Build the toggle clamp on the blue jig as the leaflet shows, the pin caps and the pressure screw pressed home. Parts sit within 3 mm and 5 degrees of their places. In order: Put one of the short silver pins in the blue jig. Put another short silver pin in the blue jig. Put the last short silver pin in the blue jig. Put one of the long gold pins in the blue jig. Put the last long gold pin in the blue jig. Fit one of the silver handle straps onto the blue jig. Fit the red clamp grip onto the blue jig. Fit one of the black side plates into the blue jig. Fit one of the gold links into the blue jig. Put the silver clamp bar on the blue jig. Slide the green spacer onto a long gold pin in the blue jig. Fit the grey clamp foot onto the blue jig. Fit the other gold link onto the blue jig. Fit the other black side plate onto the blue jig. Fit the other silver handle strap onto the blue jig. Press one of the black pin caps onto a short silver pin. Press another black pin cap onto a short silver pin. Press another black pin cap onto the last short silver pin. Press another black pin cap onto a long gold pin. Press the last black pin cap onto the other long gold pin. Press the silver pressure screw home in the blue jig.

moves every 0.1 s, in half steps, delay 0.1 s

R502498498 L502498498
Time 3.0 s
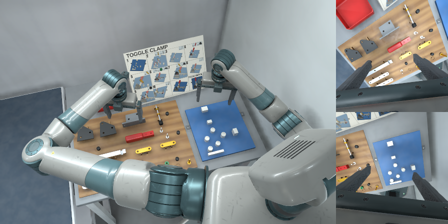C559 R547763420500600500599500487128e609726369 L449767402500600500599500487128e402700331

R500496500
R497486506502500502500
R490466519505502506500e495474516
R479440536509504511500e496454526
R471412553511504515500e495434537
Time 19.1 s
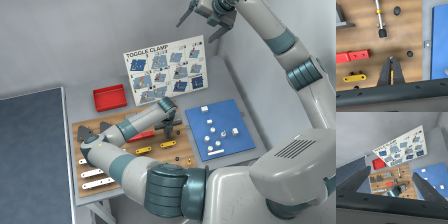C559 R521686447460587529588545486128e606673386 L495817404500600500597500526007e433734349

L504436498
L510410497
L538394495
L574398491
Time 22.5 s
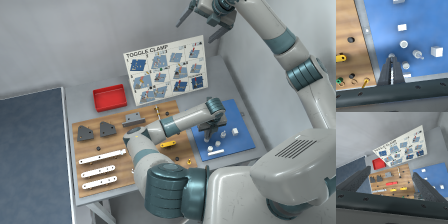C559 R521686447460587529588545486128e606673386 L545810399500600500597500525009e468746362

hold
hold
L500492496e501492508
L500482496e499490512
L495462494
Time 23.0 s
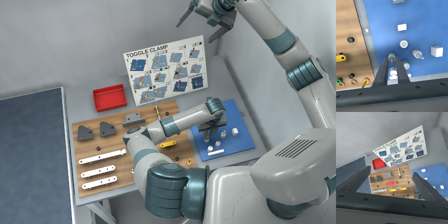C559 R521686447460587529588545486128e606673386 L545810399500600500597500525021e468746362

L487440491
L462430481
L428438464
L399458451500500502506
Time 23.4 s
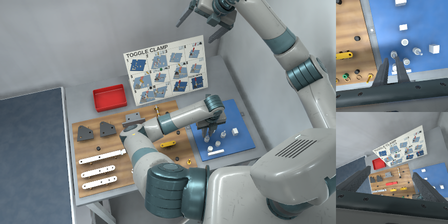C559 R521686447460587529588545486128e606673386 L541802398500600500597500525021e465743364

L380478441
L374490437
L370498438
L370500438e375452429
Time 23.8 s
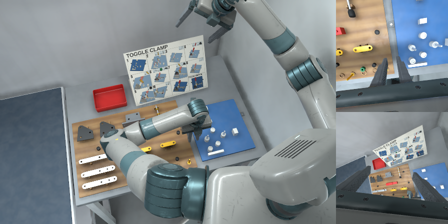C559 R521686447460587529588545486128e606673386 L523798389500600501597500525027e448740357

L370502438
L370502436
L370502436
L370502436
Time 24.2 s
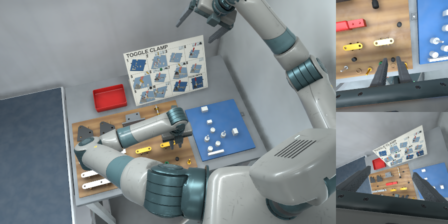C559 R521686447460587529588545486128e606673386 L502799380500600501597500525027e428732345

L370502436
L372502435
L372502435
L372502435
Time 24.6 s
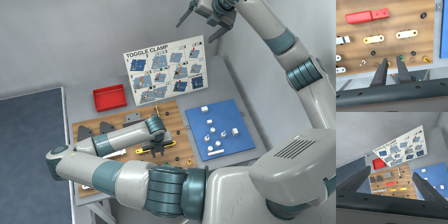C559 R521686447460587529588545486128e606673386 L482800371500600500597500525027e411719332

L370506438
L380514443
L397528449
L424536463
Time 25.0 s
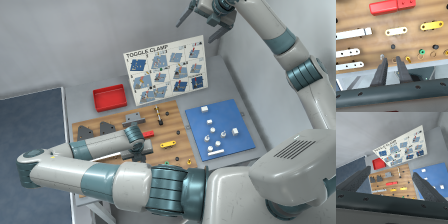C559 R521686447460587529588545486128e607673386 L460802361500600500597500525027e397697319

L456538476
L481530488
hold
L500508496
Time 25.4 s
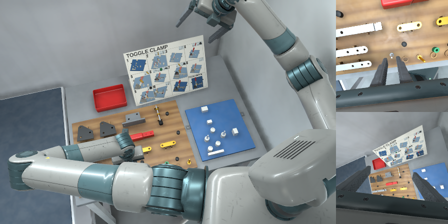C559 R521686447460587529588545486128e607673386 L454808358500600500597500525027e396694317

L500502496500498500500
hold
hold
L502498498500500500500
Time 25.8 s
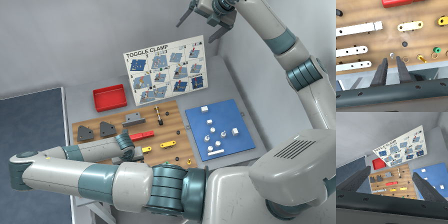C559 R521686447460587529588545486128e607673386 L454808358500600500597500526027e396695317

L502502500
L502510500
L502524502
L502536502
L502540502
